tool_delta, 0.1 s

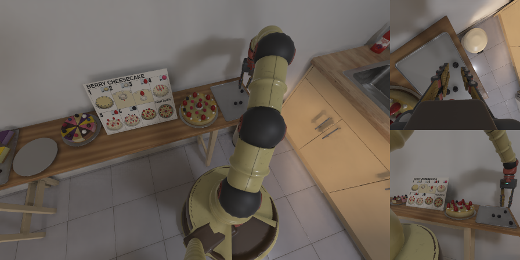R 317 790 780, 0 100 0, 99 0 -17, 32. Base. Camera 865, 0 87 49, 100 0 0

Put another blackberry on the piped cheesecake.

R500500510 B500500500
